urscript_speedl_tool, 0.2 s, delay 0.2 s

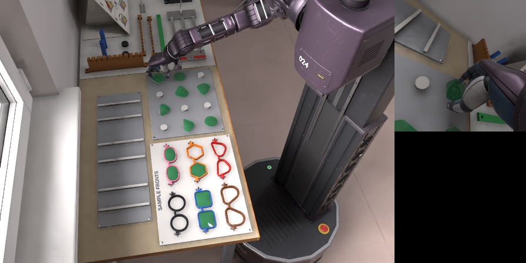R -137 1086 1015, -2 100 0, -98 -2 19, 28, tips 13 11 105, 13 67 105, 5 37 59, -8 34 52, -18 33 48. Base. Camera 1119, 0 82 58, 100 -1 0

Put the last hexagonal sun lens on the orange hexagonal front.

speedl(in_tool([0.166, -0.115, -0.002, 0.00, 0.01, -0.25]), a=5)
rq_move(212)
set_thumb([0.000, 0.000, 0.000])
set_index([0.000, 0.000, 0.000])
set_middle([0.000, 0.000, 0.000])
set_ring([0.000, 0.000, 0.000])
set_little([0.000, 0.000, 0.000])
set_base([0.000, 0.000, 0.00])
